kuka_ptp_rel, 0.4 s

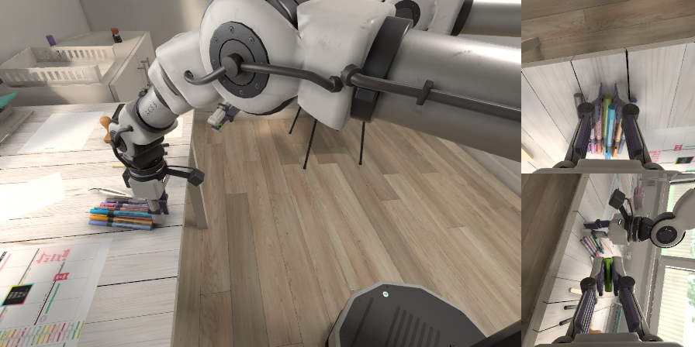R joints 94 -14 36 78 -69 -26, 708 111 913, -2 93 -37, 2 37 93, 9. L joints 98 5 49 -3 -47 31, 714 306 766, 4 3 -100, -56 83 0, 16. Torso joints 633. Camera 314 480 1234, 43 -60 -67, -80 -60 2

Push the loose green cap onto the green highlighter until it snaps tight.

R: PTP_REL {A1 -0.18, A2 0.01, A3 -0.34, A4 -0.12, A5 -0.03, A6 0.21}
R: GRIP(0.0)
L: PTP_REL {A1 -1.96, A2 0.23, A3 -4.39, A4 0.33, A5 -2.45, A6 -0.55}
